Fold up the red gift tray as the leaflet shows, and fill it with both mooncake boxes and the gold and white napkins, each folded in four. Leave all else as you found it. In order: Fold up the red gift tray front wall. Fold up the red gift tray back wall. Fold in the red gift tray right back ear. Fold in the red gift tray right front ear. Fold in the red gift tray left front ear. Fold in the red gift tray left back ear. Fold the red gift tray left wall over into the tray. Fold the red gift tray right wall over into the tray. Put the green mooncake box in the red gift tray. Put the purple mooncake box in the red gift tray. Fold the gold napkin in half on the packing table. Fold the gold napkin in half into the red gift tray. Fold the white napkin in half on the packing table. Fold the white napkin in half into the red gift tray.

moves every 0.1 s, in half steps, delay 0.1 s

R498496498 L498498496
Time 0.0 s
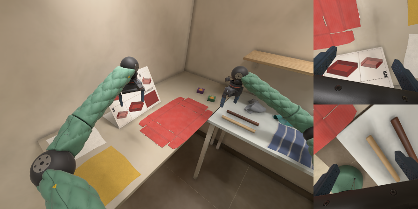C536 R623648457500600499591500542110e716644389 L469630428499600500409500458110e426615316

R498496498
hold
Re494498503 L500498498e507500511
R500498496 Le507496511
Re498488500 Le505494508
Re496488502 Le505496508
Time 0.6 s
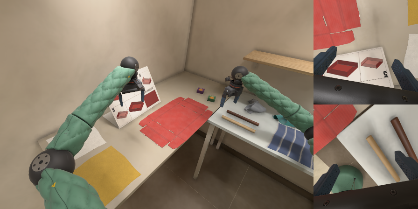C536 R623649457500600499591500542110e716643389 L469630428499600500409499458110e426614316

Re496484502 Le503492508
Re496482500 Le503490506
Re498478500 Le503488506
Re496480500 Le503490506
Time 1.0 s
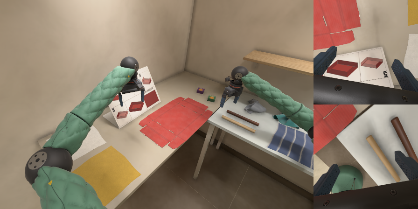C536 R623649457500600499590500543110e718639387 L469630428499600500409500458110e425612315

Re496478500 Le503488506
Re496474500 Le503482506
Re496474500 Le503484506
Re496476500 Le505486506
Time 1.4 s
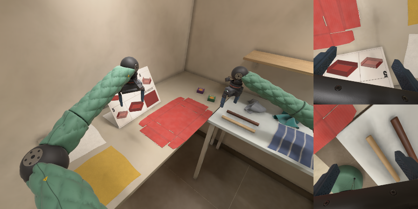C536 R623649457500600499591500542110e719633386 L469630428499600500409499458110e424608314

Re494476500 Le505486506
R498496498e494474500 Le505482506
Re494470500 Le505482506
Re496470500 Le505480506
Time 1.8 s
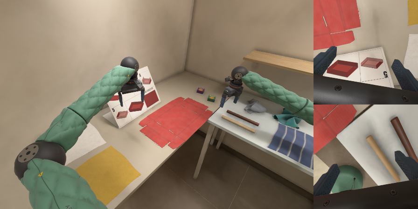C536 R623649457500600499591500542110e721627384 L469630428499600500409499458110e423603313

Re494474502 Le505482506
Re492478501 Le507486509
Re492478501 Le507486509
Re492480503 Le507486509
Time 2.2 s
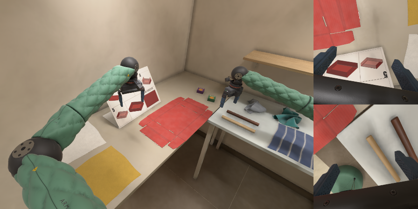C536 R623649457500600499591500542110e722620383 L469630428499600500409499458110e422599312

Re492484503 Le507490509
Re490490505 L498496496e509494511
R498492498 Le509492511
hold
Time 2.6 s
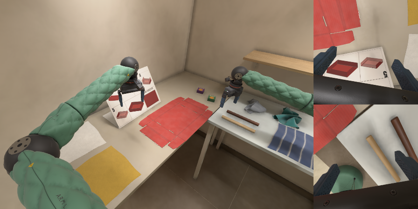C536 R623649457500600499591500542110e722615382 L469630428499600500409499458110e422595312

hold
hold
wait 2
R500496496
R498496494 L498496494 B501499500
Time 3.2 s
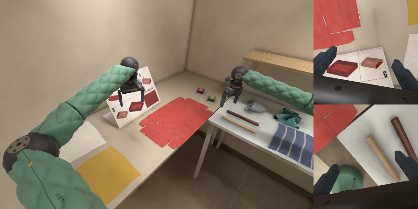C536 R623649457500600499591500542110e722614382 L469630428499600500409499458110e422594311

R499496490 L499496490 B502498500
R497496488 L497496488 B504497500
R497496488 L497498488 B505497500
R495496486 L495498486 B505496500
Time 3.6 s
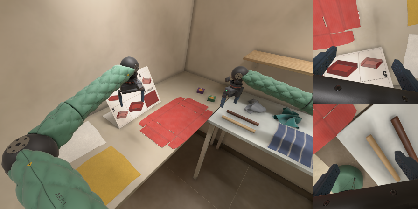C536 R623648456500600499591500543110e723614382 L469630428499600500409500458110e421595312

R495496482 L495498482 B506495500
R496494478 L496494476 B508494500
R494494475 L494496475 B509493500
R492498475 L494498475 B509493500
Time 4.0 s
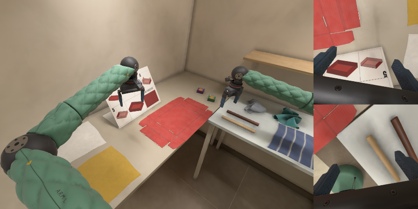C536 R623648457500600500591500542110e725614385 L469630428499600500409500458110e420595312

R492498473 L494498475 B509492500
R492496471 L492496471 B510491500
R494494469 L492496469 B511491500
R493496467 L493496467 B512491500
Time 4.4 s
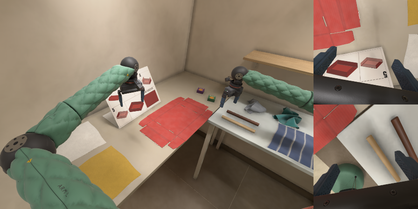C536 R623648456500600499590500543110e727614388 L469630428499600500409500458110e418595313

R493496467 L491498467 B513490500
R491496465 L489498465 B513490500
R493496465 L493498465 B513490500
R491496463 L491496463 B514489500
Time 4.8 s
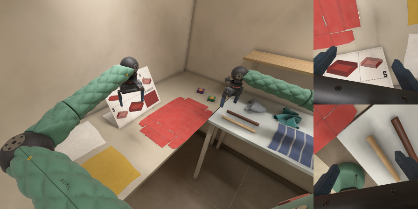C536 R623649456500600499591500542110e730613393 L469630428499600500409500458110e416596314

R491496463 L491496461 B514489500
R491498463 L491498463 B514489500
R491498463 L491498463 B514489500
R491496463e498496502 L491496463 B514489500
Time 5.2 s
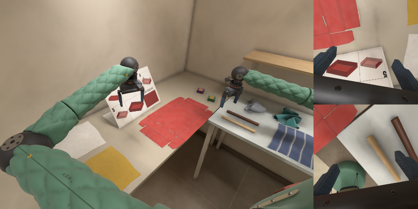C536 R623648456500600500591500543110e733613399 L469630428499600500409500458110e415596315

R491496463e498498502 L491498463 B514489500
R493494463 L491498463 B514489500
R493498465 L493498463 B513489500
R491496465 L491496465 B513489500
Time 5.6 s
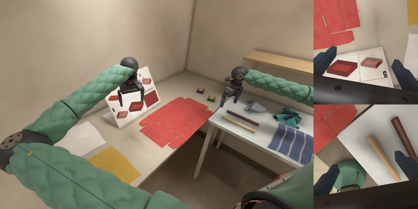C536 R623648456500600500591500543110e736612405 L469630428499600500409500458110e413596316

R491496465 L493496465 B513490500
R493496467 L491498467 B513490500
R492496471 L492498469 B512491500
R492496469 L492498469 B511491500
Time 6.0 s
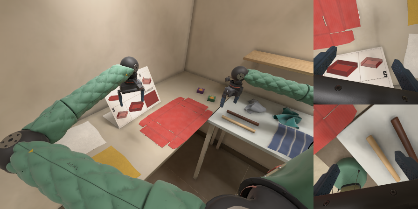C536 R623648457500600499591500542110e739612411 L469630428499600500409500458110e412596317

R492498471 L492498471 B510492500
R494496473 L494498473 B509492500
R494496475 L494496475 B509493500
R496496480 L496498478 B508494500
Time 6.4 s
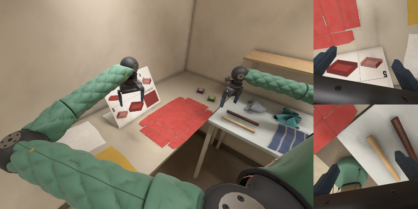C536 R623648456500600499591500542110e741612416 L469630428499600500409500458110e411597317

R494498481 L495498482 B507494500
R494496481 L495498484 B506495500
R497496486 L497496486 B505496500
R499496488 L497496486 B504497500
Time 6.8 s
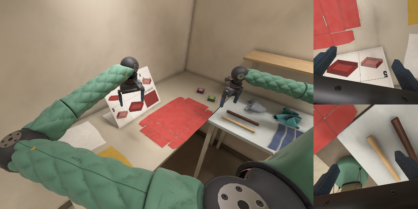C536 R623648457500600499591500543110e742612420 L469630428499600500409499458110e411597318

R499496490 L497496490 B503497500
L497498492 B502498500
R498498496 L498498496
hold
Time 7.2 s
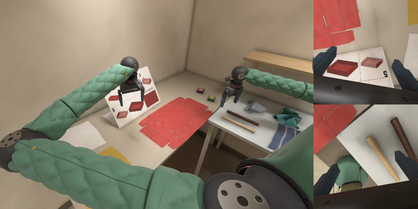C536 R623648457500600499591500543110e742612421 L469630428499600500409499458110e411597318

hold
hold
hold
R490500497504486500500 L516508501500498500500
R482502497508474499500 L532516507500494500496
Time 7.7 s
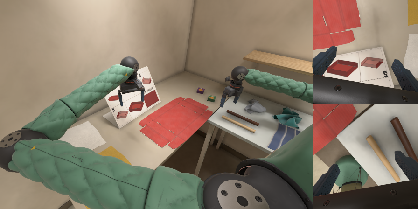C536 R623648457500600499590500543110e742612421 L469630428499600500409500458110e411597318

R476502496508468499500 L539522509500492500500
R476502496508466499500 L539520509500492500494
R478502494510466499500 L538520507500492500500
R478504494510466499500 L538520505502492500500
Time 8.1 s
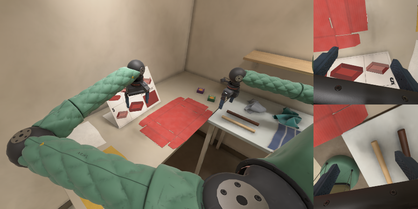C536 R618650457500600505578497563110e739614424 L478635431499600500412499453104e413599323

R476502496510466499500 L540522505502494500500
R474502496508468499500 L540522507500494500496
R474502496508468499500 L540522507500492500500
R474504494510466499500 L540520507500492498500
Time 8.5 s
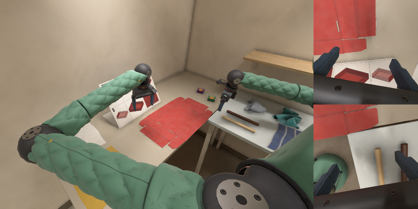C536 R613651456499599512561491579110e736616426 L486640432499600500414499448100e415602328

R476504494510466499500 L538520507500492498500
R476502494510468499500 L538520507500494500495
R476502496508466499500 L540520507500494500500
R476502496508466499500 L538520507502492500500
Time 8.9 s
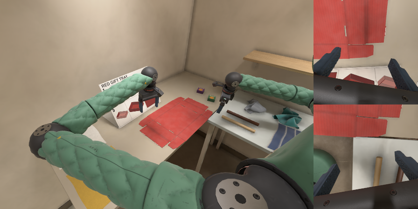C536 R609652456496598518540485590110e734618427 L494645434499600500417499444095e418605334

R474502496510466499500 L539522509502492500500
R474502494510468499500 L540522507500492500496
R474502494510468499500 L540520507500492500500
R474502496508466499500 L542520507500494500500
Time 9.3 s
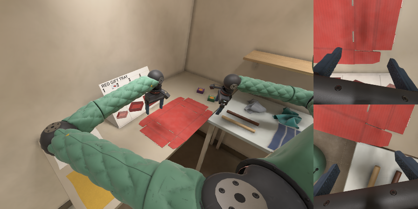C536 R604654456493597523517479596110e731619429 L502650436499600500421499439091e422608339

R474502496508466499500e485504511 L539520509500494500500
R474502496510466499500e489502509 L537520509500492498496
R474502494510466499500 L538520507502492498500
R474502494508468499500 L538520505502492500500
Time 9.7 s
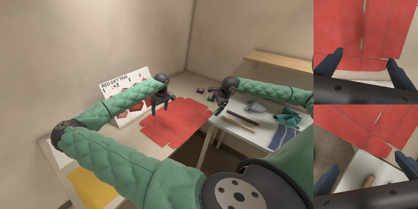C536 R599655455488596527493472596110e730619430 L510654439500600500424499435087e426611345

R474502494508468499500 L540520507500492500500
R474504494510466499500 L539520509500492500496
R472504494510466499500 L541522509500494500500
R474502494508466499500 L540522507500494500500
